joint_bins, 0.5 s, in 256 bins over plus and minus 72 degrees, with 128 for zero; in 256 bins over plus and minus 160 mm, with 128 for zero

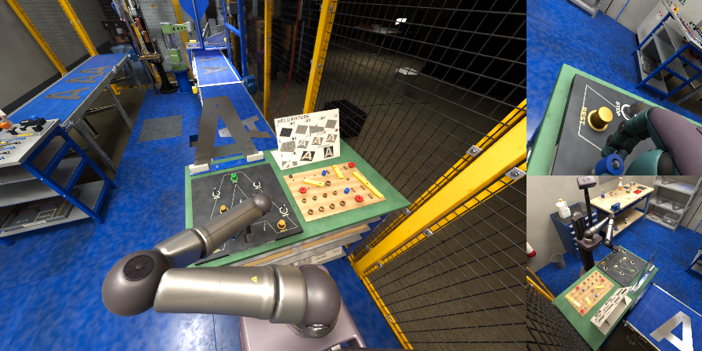R joints -73 70 -79 133 -69 -92 49, 363 156 70, 0 0 -100, 35 94 0, 14, tips 15 33 124, 25 62 125, 6 63 125, -10 43 56, -22 41 51. Torso joints 721. Base. Camera 18 132 758, 66 -20 -72, -29 -96 0

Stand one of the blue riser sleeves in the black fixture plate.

130 131 133 127 133 129 126 0 128 128 128 128 128 128 128 128 128 128 128 128 128 128 128 128 128 128 128
